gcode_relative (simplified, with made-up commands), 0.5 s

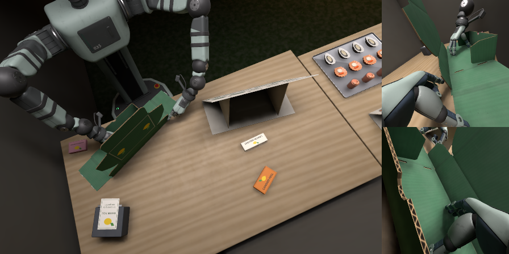R 473 -180 793, 2 3 -100, 77 64 4, 81, tips 13 -12 102, 18 89 104, 3 90 105, -10 91 102. L 478 106 811, -31 -35 -88, -57 81 -12, 61, tips 13 10 103, 13 -89 104, 5 -37 62, -9 -34 56. Base. Camera 928 -10 1732, -33 15 -93, 54 84 -6

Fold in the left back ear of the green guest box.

T1 G91 G1 X0.0 Y0.0 Z0.0 A0.0 B0.0 C0.0 S73.3
T2 G91 G1 X-10.9 Y-5.7 Z1.0 A1.3 B-1.7 C0.9 S60.5
